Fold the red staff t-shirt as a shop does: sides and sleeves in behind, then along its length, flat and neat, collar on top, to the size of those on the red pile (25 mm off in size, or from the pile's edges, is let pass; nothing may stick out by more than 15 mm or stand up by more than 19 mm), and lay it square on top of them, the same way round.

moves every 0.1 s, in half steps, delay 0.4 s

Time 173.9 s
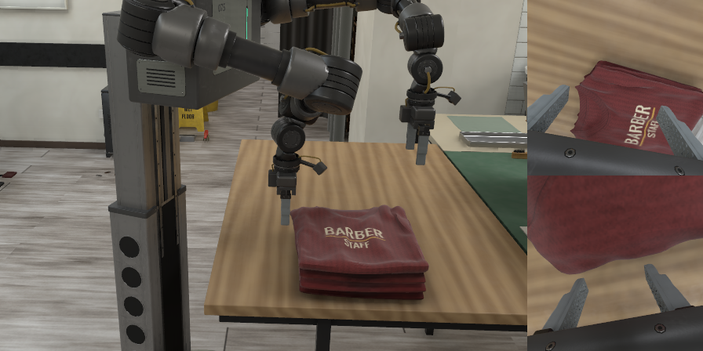C520 R518653588500600500495500400074e536557537 L596611588500600500496500400110e588516643

R518502499e498508490
R512500499e496510491
hold
hold
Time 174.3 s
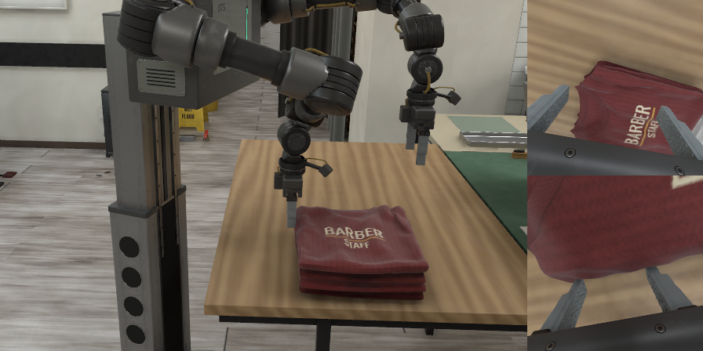C520 R522654588500600500496500400069e536557536 L596611588500600500496500400110e588516643

hold
R500500500500500500504
hold
hold
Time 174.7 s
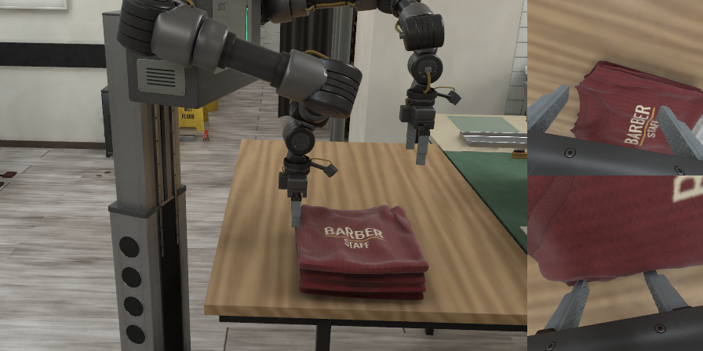C520 R524654588500600500496500400068e536558535 L596611588500600500496500400110e588516643

R500500500500500500497
hold
hold
hold
hold
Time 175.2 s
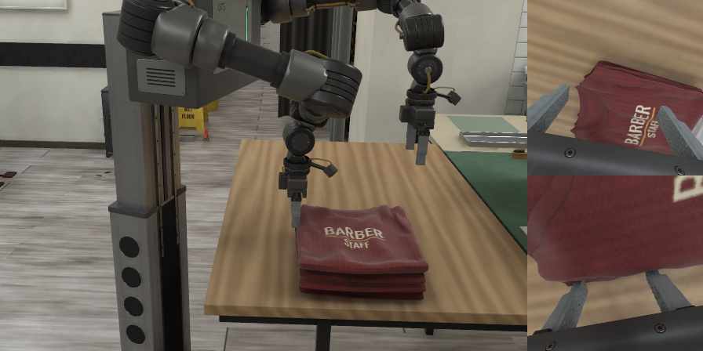C520 R524654588500600500496500400072e536558535 L596611588500600500496500400110e588516643

R487498499
R475494500
R474488502
R482482502500500500497
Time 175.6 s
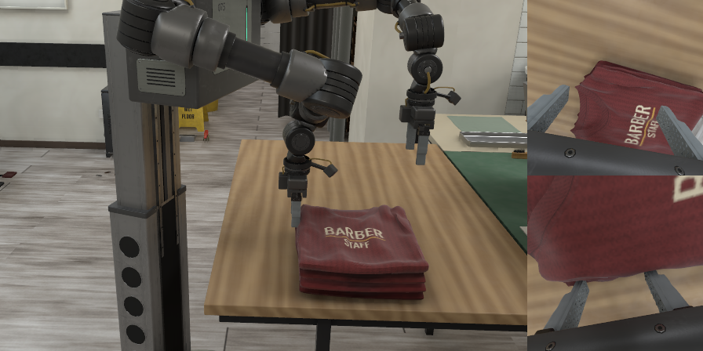C520 R524654588500600500496500400069e536558535 L596611588500600500496500400110e588516643

R492472500500500500503
R498462499500500500495
R499460496
R501462496498500500497
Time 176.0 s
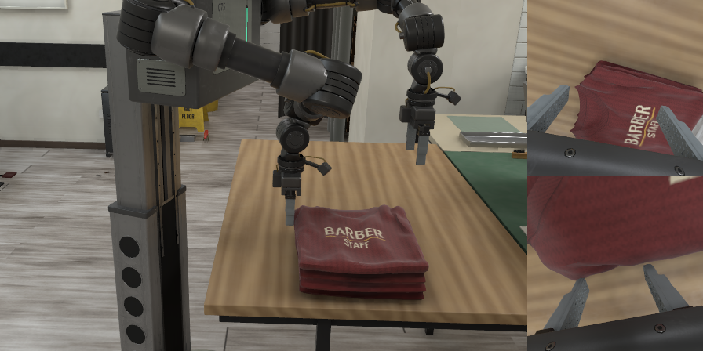C520 R520653588500600500496500400069e536558535 L596611588500600500496500400110e588516643

R507470496
R516478498500500500497
R524488496
R528492495
